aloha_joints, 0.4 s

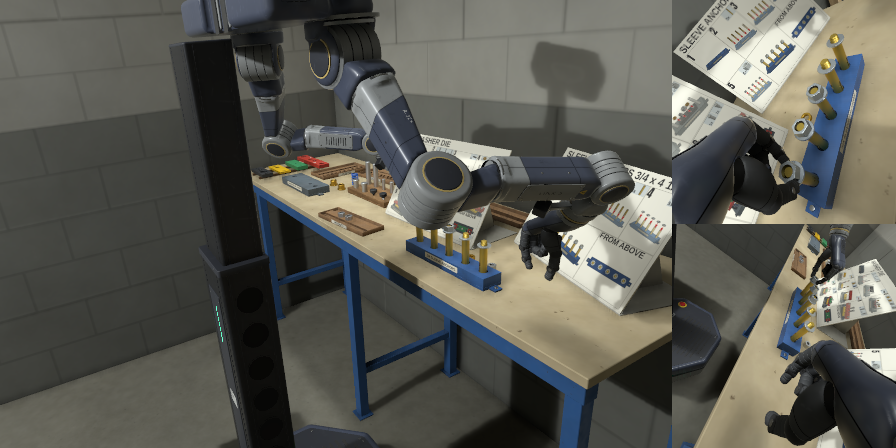R joints 84 50 -80 67 86 -90 -102, 376 -405 143, 0 0 -100, 14 99 0, 23, tips 16 20 124, 15 73 125, 7 43 74, -10 41 66, -21 39 60. L joints 55 38 -103 95 32 -49 7, 437 53 119, 0 1 -100, -73 69 0, 9, tips 15 -29 124, 15 -63 125, 7 -44 66, -10 -40 58, -21 -40 53. Torso joints 809. Base. Camera -357 -979 595, 43 83 -35, 87 -48 -8
[0.954, 0.659, -1.803, 1.651, 0.555, -0.855, 0.126, 0.10, 0.015, -0.029, 0.124, 0.015, -0.063, 0.125, 0.007, -0.044, 0.066, -0.010, -0.040, 0.058, -0.021, -0.040, 0.053, 1.469, 0.880, -1.393, 1.174, 1.500, -1.576, -1.786, 0.24, 0.016, 0.020, 0.124, 0.015, 0.073, 0.125, 0.007, 0.043, 0.074, -0.010, 0.041, 0.066, -0.021, 0.039, 0.060, 0.809, 0.000, 0.000, 0.000]

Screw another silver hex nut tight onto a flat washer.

[0.749, 0.954, -1.807, 1.418, 1.438, -0.795, -0.826, 0.00, 0.016, -0.040, 0.121, 0.017, -0.054, 0.122, 0.007, -0.045, 0.063, -0.010, -0.041, 0.057, -0.021, -0.041, 0.052, 1.471, 0.880, -1.393, 1.176, 1.500, -1.577, -1.785, 0.24, 0.016, 0.020, 0.124, 0.015, 0.073, 0.125, 0.007, 0.043, 0.074, -0.010, 0.041, 0.066, -0.021, 0.039, 0.060, 0.808, 0.000, 0.000, 0.000]
